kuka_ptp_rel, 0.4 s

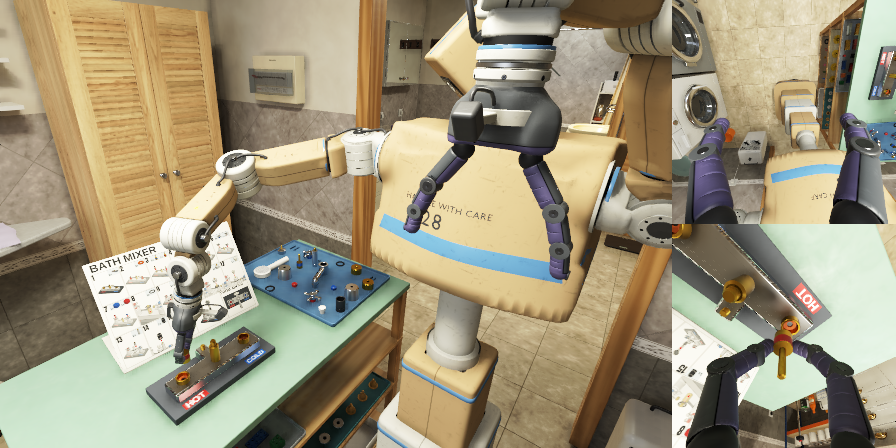R joints 78 50 -103 72 -62 -11 69, 440 -476 128, 14 -14 -98, 73 68 0, 17, tips 0 -18 145, 0 15 145. L joints 158 -11 -146 68 -58 85 -113, 387 120 594, 2 0 -100, 0 -100 0, 126, tips 0 75 146, 0 -74 147. Torso joints 668. Base. Camera 739 219 759, -71 -58 -40, -63 77 1

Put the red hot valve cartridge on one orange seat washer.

R: PTP_REL {A1 -2.98, A2 -4.79, A3 -0.86, A4 -8.85, A5 3.69, A6 2.46, A7 -4.85}
R: GRIP(2.8)
L: PTP_REL {A1 0.11, A2 -0.01, A3 0.14, A4 0.09, A5 -0.09, A6 -0.02, A7 0.05}
